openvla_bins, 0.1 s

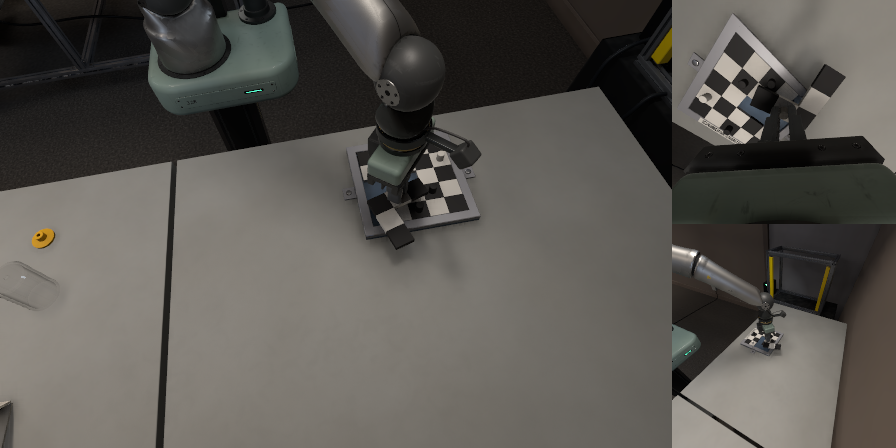R 97 -52 629, 8 50 86, -52 76 -39, 11. Camera 1447, -8 -49 -87

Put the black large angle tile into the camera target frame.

127 119 135 130 135 141 0
